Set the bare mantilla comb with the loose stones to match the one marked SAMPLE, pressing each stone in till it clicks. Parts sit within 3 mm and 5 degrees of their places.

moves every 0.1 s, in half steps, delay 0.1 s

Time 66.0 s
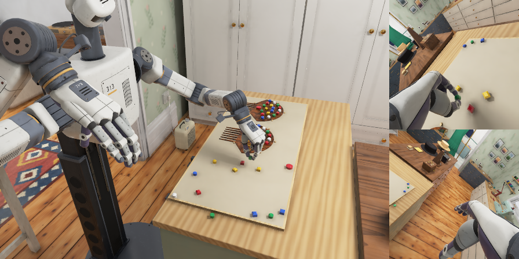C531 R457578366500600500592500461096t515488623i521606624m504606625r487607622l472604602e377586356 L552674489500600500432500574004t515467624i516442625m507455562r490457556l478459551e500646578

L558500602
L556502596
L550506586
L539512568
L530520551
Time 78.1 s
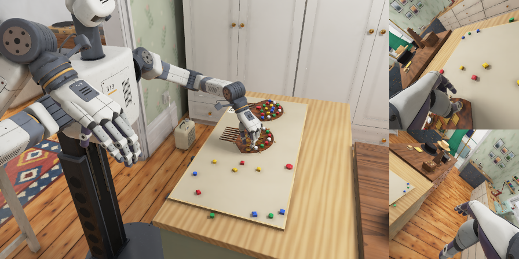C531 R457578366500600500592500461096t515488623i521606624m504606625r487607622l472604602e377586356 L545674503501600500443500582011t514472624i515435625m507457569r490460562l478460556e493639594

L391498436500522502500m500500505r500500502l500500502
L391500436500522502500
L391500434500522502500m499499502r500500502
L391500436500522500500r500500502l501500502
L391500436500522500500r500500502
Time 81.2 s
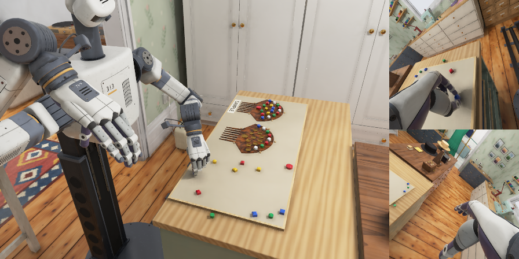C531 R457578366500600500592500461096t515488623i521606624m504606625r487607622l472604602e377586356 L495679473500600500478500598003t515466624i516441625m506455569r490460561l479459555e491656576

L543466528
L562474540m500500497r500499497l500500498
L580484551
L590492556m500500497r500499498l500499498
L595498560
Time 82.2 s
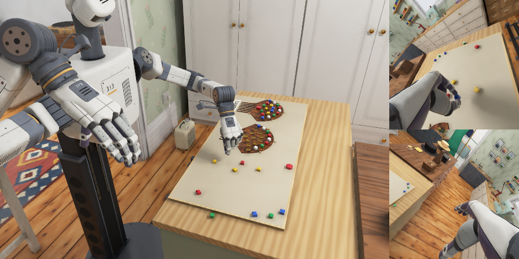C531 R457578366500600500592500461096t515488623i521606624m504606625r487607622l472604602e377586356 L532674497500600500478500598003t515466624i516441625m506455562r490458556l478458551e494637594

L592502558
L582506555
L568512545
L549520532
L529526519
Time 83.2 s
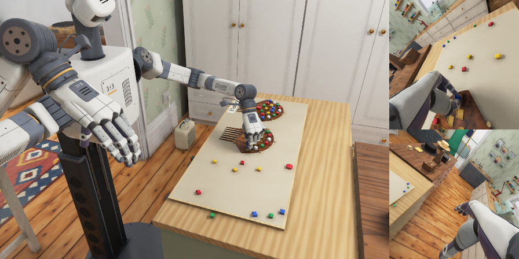C531 R457578366500600500592500461096t515488623i521606624m504606625r487607622l472604602e377586356 L551679510500600500478500598003t515466624i516441625m506455562r490457556l478458551e495635595

hold
L500504500
L500508500
L500512502
L500512500
L500512500
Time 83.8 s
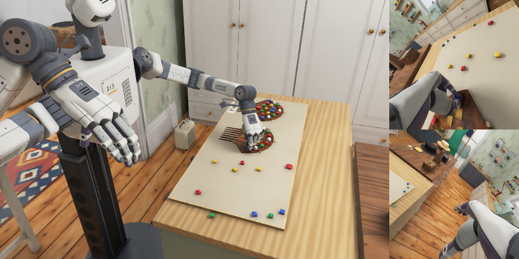C531 R457578366500600500592500461096t515488623i521606624m504606625r487607622l472604602e377586356 L551681510500600500478500598003t515466624i516441625m506455562r490457556l478458551e495636595

L498512500
hold
hold
L500508500
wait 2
L500504502t500493498i501507498
L500498502t500499500i500500501
L500484500t500502500i500498500
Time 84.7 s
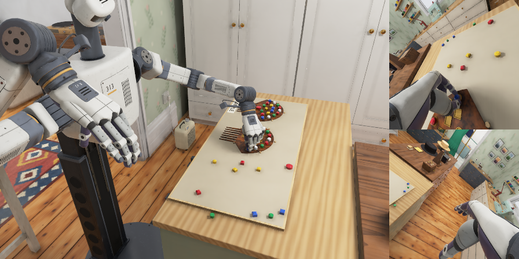C531 R457578366500600500592500461096t515488623i521606624m504606625r487607622l472604602e377586356 L551681510500600500478500598004t515467624i516440626m506455562r490457556l478458551e495636595

L500470500t500501500i500500499
L498464494498488500500t500502500i500499499
L494468488498476500500t500503500i499497500m500501503r500502502l500501501
L489478478500464500500t500503500i499497500m500501504r500501504l500501503
L489484472500460500500i499498500m500501508r500502507l500501503
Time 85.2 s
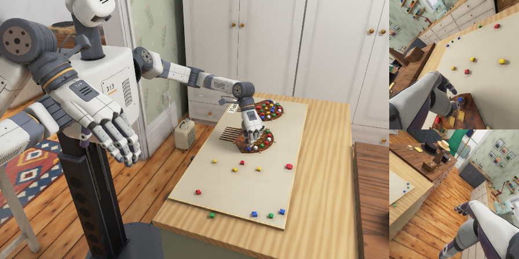C531 R457578366500600500592500461096t515488623i521606624m504606625r487607622l472604602e377586356 L550675508500600500466500594008t515470624i515437625m506456565r490458558l478459552e495634596

L487492467500456500500i500499500m500499505l501501505
L485496465500456500500m500500503r499500504
L482500463500456500500m500500502r500500502l500500503
L484500461500456500500m500500502r500500502l500500502
L484500461500456500500m500500502
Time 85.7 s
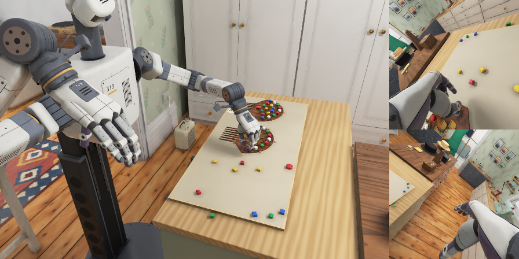C531 R457578366500600500592500461096t515488623i521606624m504606625r487607622l472604602e377586356 L547674500500600500436500576009t515471624i515435625m506457571r490459564l478460558e495639592

L484500461500456500500m500500502r500501501
L484500463500456500500m500500502r500501501l500500501
L482502463500456500500m500500502
L485502467500456500500
L487504469502456500500
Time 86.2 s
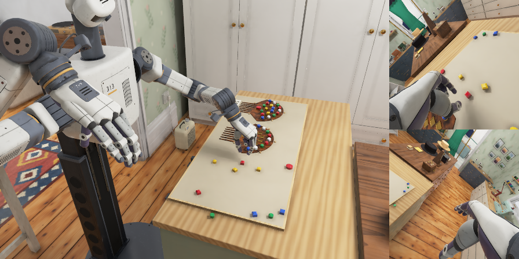C531 R457578366500600500592500461096t515488623i521606624m504606625r487607622l472604602e377586356 L543674491500600499413500549009t515471624i515436625m506457574r490460566l478460559e497648580

L491508476502460500500
L493512484502466500500
L498514492500478500500
L498514498
L500510500
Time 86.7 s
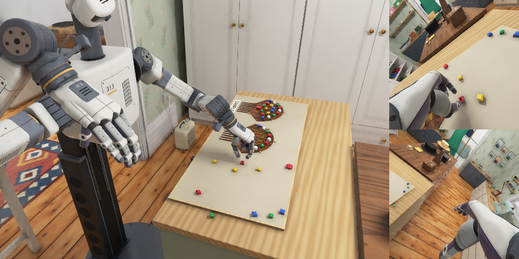C531 R457578366500600500592500461096t515488623i521606624m504606625r487607622l472604602e377586356 L542676488500600500404500527009t515471624i515436625m506457574r490460566l478460559e496653571

L500506500
hold
hold
hold
L500512500500504500500
L500522500500508500500
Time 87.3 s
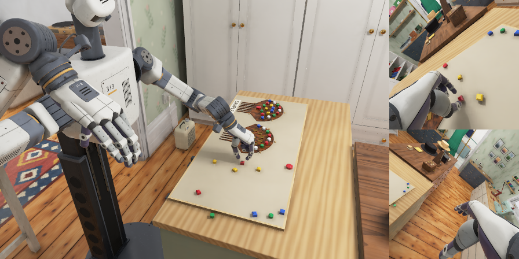C531 R457578366500600500592500461096t515488623i521606624m504606625r487607622l472604602e377586356 L542677487500600500404500528009t515471624i515436625m506457574r490460566l478460559e496654571

L500528502
L500522500500504500500t500495500i500503500
L500516500
Li500504500
Lt500496500i500504500
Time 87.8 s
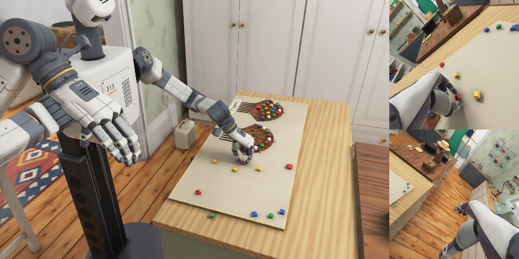C531 R457578366500600500592500461096t515488623i521606624m504606625r487607622l472604602e377586356 L542682488500600500405500531004t515467624i515438625m506457574r490460566l478460559e494654573

Lt500500499i500499500
Lt501495498i501505498r500500499
Lt501490497i502510497m500500497r500500497l501500498
Lt501487496i502513496
L500494500m500500497r500500497l501499497
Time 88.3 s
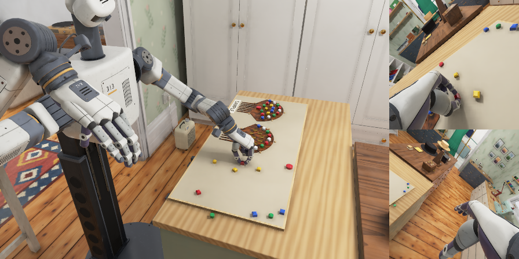C531 R457578366500600500592500461096t515488623i521606624m504606625r487607622l472604602e377586356 L542682488500600500405500531002t515465624i516440625m506457572r490460564l479460558e494655573

L500480500t501487496m500500497r500500497
L504468508m500500497r500500497l500500498
L509462522500502500500m500500497r500500497l500500498
L518466545i502512496m500500497r500500497l500500498
L527472567500504500500e499462562
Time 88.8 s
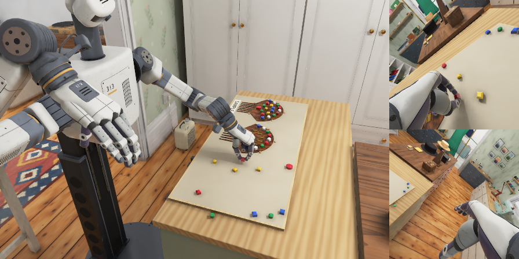C531 R457578366500600500592500461096t515488623i521606624m504606625r487607622l472604602e377586356 L543676491500600500405500532001t515465624i516440625m507456567r490460559l479460554e496652575

L534484587m500500497r500499498l500499498e489454581
L538492597500504500500
L540498602
L540500602500504500500t502488496m500499498r499499499l500499498
L540500602
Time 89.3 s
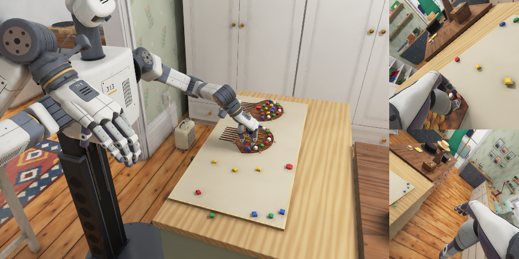C531 R457578366500600500592500462096t515488623i521606624m504606625r487607622l472604602e377586356 L551674511500600500406500534001t515465624i516440625m507456564r490459557l478459552e491640595

L540500602500504500500
L540500604r500498499
L540500604500504500500
L538502599
L536504591500504500500
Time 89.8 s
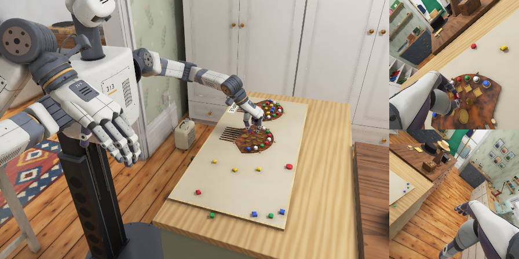C531 R457578366500600500592500461096t515488623i521606624m504606625r487607622l472604602e377586356 L560674535500600500407500537002t515465624i516440625m507455563r490457556l478458550e484626609

L527512571
L520520553500502498500
L513524531
L507522516
L502516504
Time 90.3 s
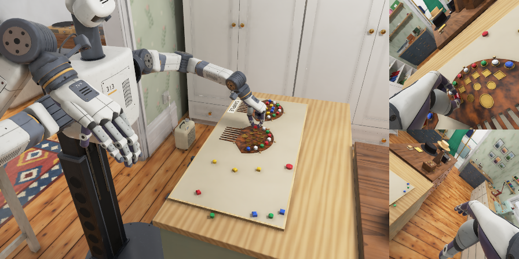C531 R457578366500600500592500461096t515488623i521606624m504606625r487607622l472604602e377586356 L566677549500600500408500539002t515465624i516440625m507455563r490457556l478458550e482620613

hold
hold
hold
L498502500500498500500
L498504500500496500500
L498508502
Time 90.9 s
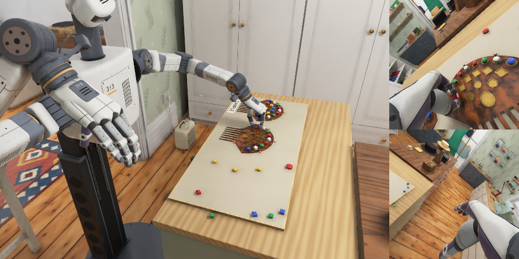C531 R457578366500600500592500461096t515488623i521606624m504606625r487607622l472604602e377586356 L566679549500600500407500538002t515465624i516440625m507455563r490457556l478458550e481621613

L498508500
L500508500
L500510500
L500510500
L500510500
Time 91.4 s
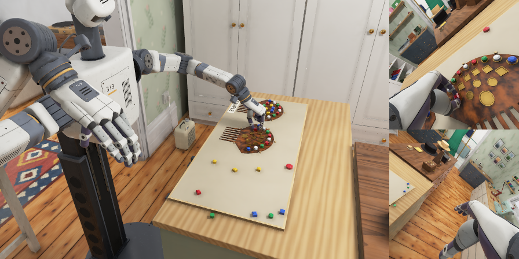C531 R457578366500600500592500461096t515488623i521606624m504606625r487607622l472604602e377586356 L566681549501600500407501537002t515465624i516440625m507455563r490457556l478458550e481622613

L498508500
L500508500500500502500
hold
hold
hold
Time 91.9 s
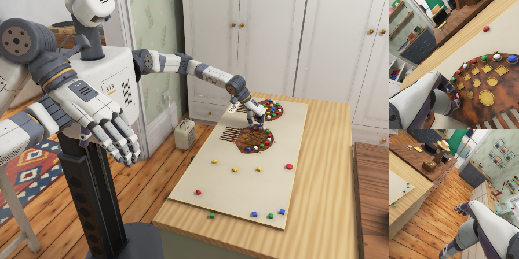C531 R457578366500600500592500461096t515488623i521606624m504606625r487607622l472604602e377586356 L566681549500600500407500537002t515465624i516440625m507455563r490457556l478458550e481622612

L498504500t501494498i500506498
L498498500t500501500i500501500
L500484500t500502500i500498500
L500470498t500503500i500497500
L497462482
L494468462500502500500t500503500m500500502r500501502l500501501
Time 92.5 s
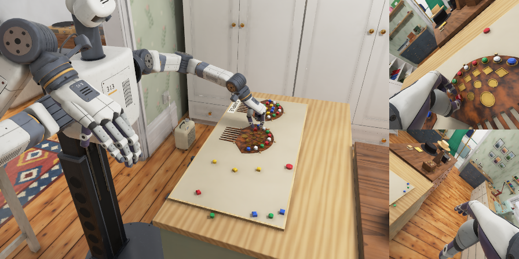C531 R457578366500600500592500461096t515488623i521606624m504606625r487607622l472604602e377586356 L565677548500600500407500537007t515468624i516437625m507455563r490457556l478458550e482621613

L491478432500504500500m500501507r500502506l501502505
L490486410500504500500t500502500m500500505r500501504l500502504
L485492391500504500500i499499500m500500503r500503504l501502506
L485496383m500502504r500502504
L483500379500504500500m500502504l501500504
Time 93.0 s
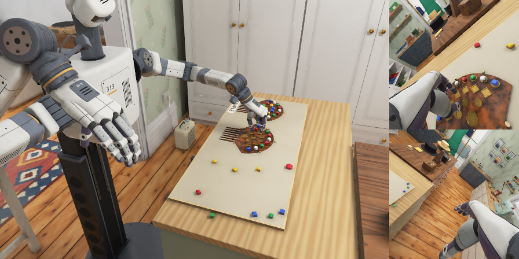C531 R457578366500600500592500461096t515488623i521606624m504606625r487607622l472604602e377586356 L563674527500600500408500539009t515470624i515435625m507457569r490461563l479461557e489633602

L485500377500504500500l500500502
L483500377500504500500m499499502r500499502
L483500377500504500500
L483500379
L485500379500504500500m500499502e538528402
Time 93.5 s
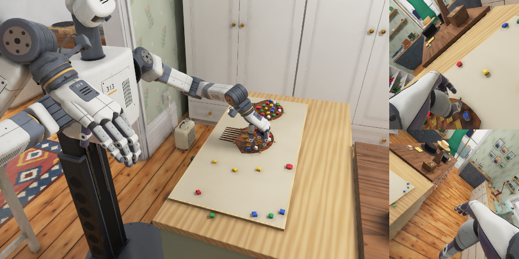C531 R457578366500600500592500461096t515488623i521606624m504606625r487607622l472604602e377586356 L559674499500600500409500542009t515471624i515435625m506457573r490460566l478461559e499646580

L485502389
L488504402500504500500
L489508426500504500500
L494512450
L497514474
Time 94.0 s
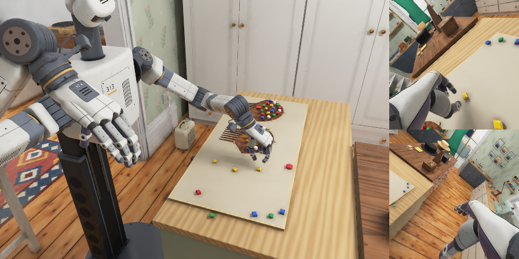C531 R457578366500600500592500461096t515488623i521606624m504606625r487607622l472604602e377586356 L556675478500600500411499545010t515471624i515435625m506457574r490460566l478461559e504650563

L500514492
L498510500
hold
L500502500
hold
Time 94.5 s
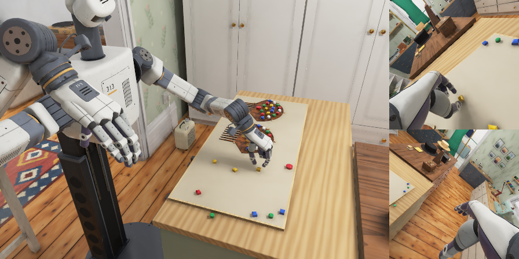C531 R457578366500600500592500461096t515488623i521606624m504606625r487607622l472604602e377586356 L556677477500600500411500545010t515471624i515435625m506457574r490460566l478461559e503650562

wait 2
L500510500
L500522500
L500528500
L502524500t500497500i500504500
L500516500
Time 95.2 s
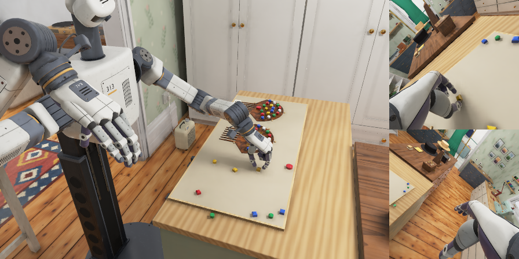C531 R457578366500600500592500461096t515488623i521606624m504606625r487607622l472604602e377586356 L556681476500600500411500545009t515470624i515436625m506457574r490460566l478461559e502652562

Li500505500
Lt500497500i500505500
L500500500i500505500
Lt500501500i500501499
Lt501495499i501506498m500500499r500500499l500500499
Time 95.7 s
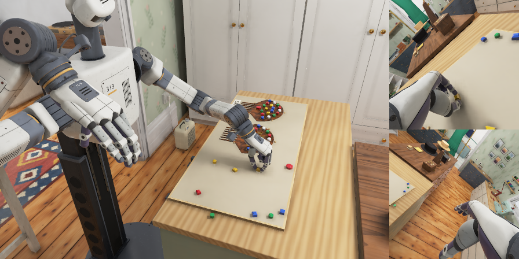C531 R457578366500600500592500461096t515488623i521606624m504606625r487607622l472604602e377586356 L556682476500600500411500545004t515468624i516440626m506456575r490460566l478461559e502652562

Lt502489497i502511496m500500497r500500497l501500497
L500492500t502486496i502513496
L500480500m500500497r500500497l501499497
L502466508t501486496i502513496m500500497r500500497
L505462524m500500497l500500498
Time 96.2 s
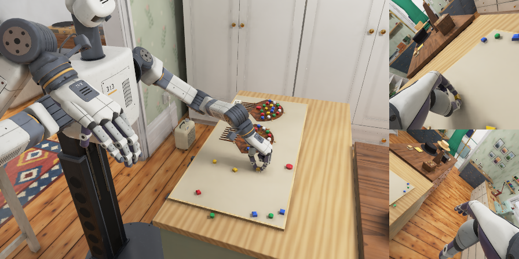C531 R457578366500600500592500461096t515488623i521606624m504606625r487607622l472604602e377586356 L556679477500600500411500545003t515467624i516442625m506456571r490460561l479460556e502651562

L510466548m500500497r500500497l500500498
L515474571500498500500
L520486591i502513495m500500497r500499497l500499498
L520494601500498500500e480470587
L522498607500498500500m500500497l500499498
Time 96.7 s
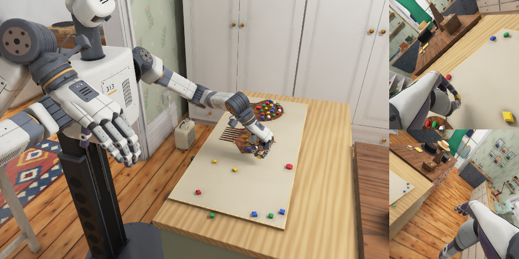C531 R457578366500600500592500461096t515488623i521606624m504606625r487607622l472604602e377586356 L559674491500600500410500544002t515467624i516442625m506456567r490459558l479460553e501646576

L522498609500496500500m500500497r500499499
L522500609
L523500611
L523502611500498500500m500499499r499499499l500499499
L523500611500496500500
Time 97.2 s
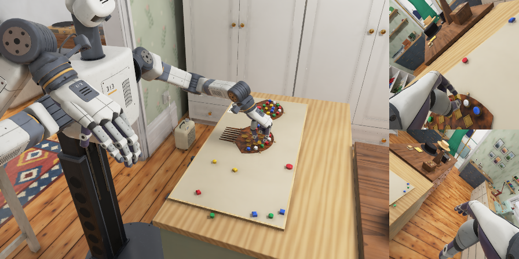C531 R457578366500600500592500461096t515488623i521606624m504606625r487607622l472604602e377586356 L564673516500600500409500542003t515467624i516442625m507456564r490458557l478459551e493637595

L522502605
L520506595
L515514575500498500500
L510520556
L507522534500498500500
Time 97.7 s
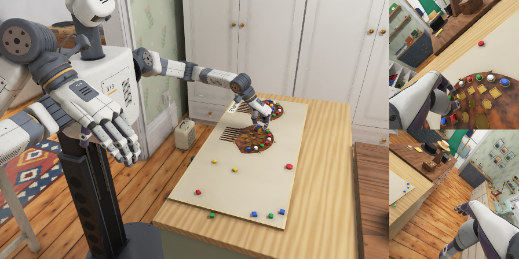C531 R457578366500600500592500461096t515488623i521606624m504606625r487607622l472604602e377586356 L569675538500600500408500540003t515467624i516442625m507455563r490458556l478458551e486628606

L503522514
L500516504
hold
L500502500
hold
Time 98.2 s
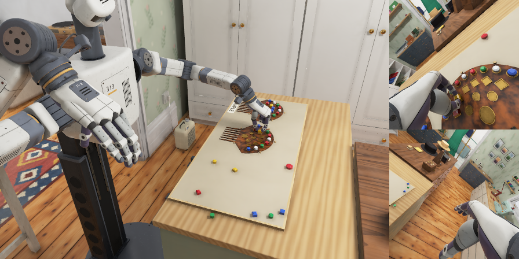C531 R457578366500600500592500461096t515488623i521606624m504606625r487607622l472604602e377586356 L569679541500600500408500540003t515467624i516442625m507455563r490458556l478458551e486628607

hold
L502504500500494500500
L502508500500490500500
L502512500
L500512500
L500512500
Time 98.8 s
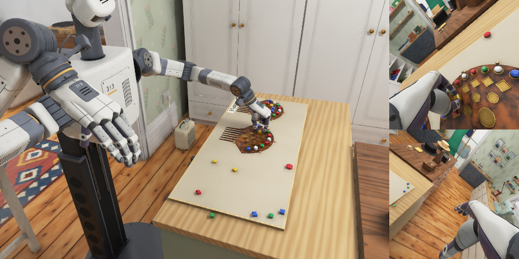C531 R457578366500600500592500461096t515488623i521606624m504606625r487607622l472604602e377586356 L570681542500600500406500535003t515467624i516442625m507455563r490458556l478458551e485630606

L500510500
L500510500
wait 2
L500504500t502490497i502509497r500499500
L500498500t501497499i501503499r500499500
L500484500t500501500i500499500r500501500
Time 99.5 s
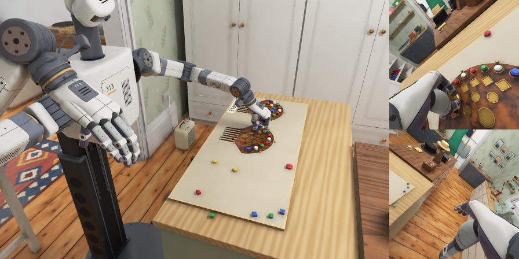C531 R457578366500600500592500461096t515488623i521606624m504606625r487607622l472604602e377586356 L570681542500600500406500535003t515467624i516442625m507455563r490457556l478458550e485630606

L500470496t500503500i499497500r500501500
L499462480t500504500i499497500
L496468460t500503500i499495500m500500502r500501502l500501501
L497478432m500502506r500501506l501502505
L498486410m500501504l500501504
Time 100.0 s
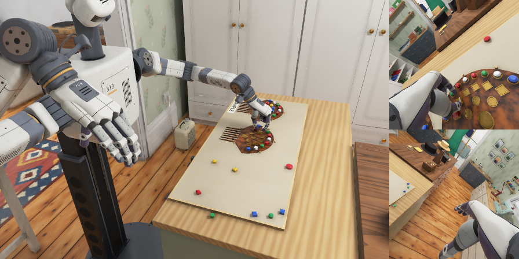C531 R457578366500600500592500461096t515488623i521606624m504606625r487607622l472604602e377586356 L569675535500600500407500536010t515471624i515436625m507456566r490459558l478459552e488631603

L497492390m500502505l501502504
L495496380500502500500m500502504r500500502l501501504
L493498374m500501504r500500502l501501504
L493500374r500500502l500500502
L495500374m500499502r500500502l500500502
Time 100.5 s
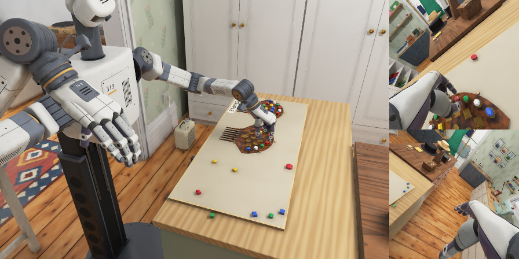C531 R457578366500600500592500461096t515488623i521606624m504606625r487607622l472604602e377586356 L568674511500600500407500536009t515471624i515435625m507458571r490459563l479461558e499643584

L497500376r500500502e542522400
L495500376500502500500m499499502
L495500376r500501501
L493500376
L495500376
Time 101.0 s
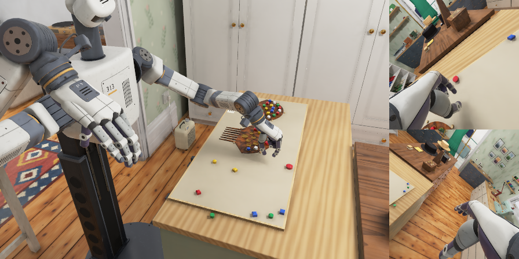C531 R457578366500600500592500461096t515488623i521606624m504606625r487607622l472604602e377586356 L567674482500600500407500537010t515471624i515435625m506457574r490460566l479461560e507647559

L493500374
L495500376500502500500
L495498376
L495500376
L495500376
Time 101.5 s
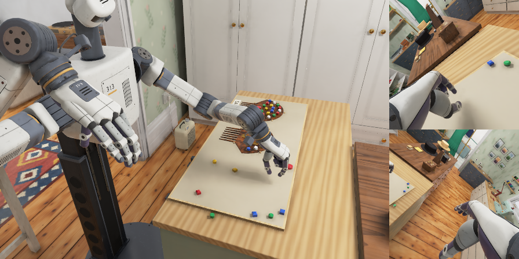C531 R457578366500600500592500461096t515488623i521606624m504606625r487607622l472604602e377586356 L566674450499600500407499538010t515471624i515435625m506457574r490460566l479461560e510646533

L493500376e497466390
L495500388500502498500
L496504402
L497508426
L496512450e494476456
